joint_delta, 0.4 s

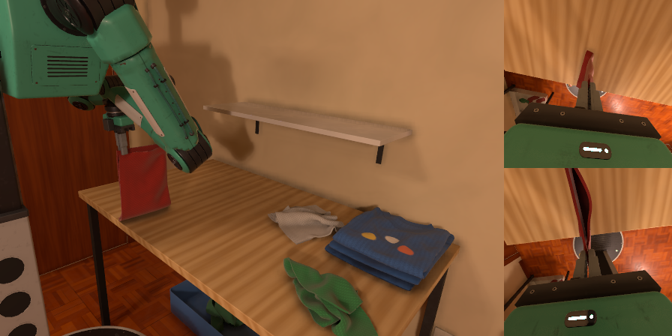R joints 32 2 -83 116 32 -116 93, 269 96 267, 6 -2 -100, 6 -100 3, 4. L joints 39 32 -64 117 53 -103 75, 426 110 270, -6 -1 -100, 7 -100 1, 3. Torso joints 878. Base. Camera -232 -953 584, 70 64 -32, 69 -73 4

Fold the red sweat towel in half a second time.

R563480481512576500565497 L571530454527562512540498 B500500500
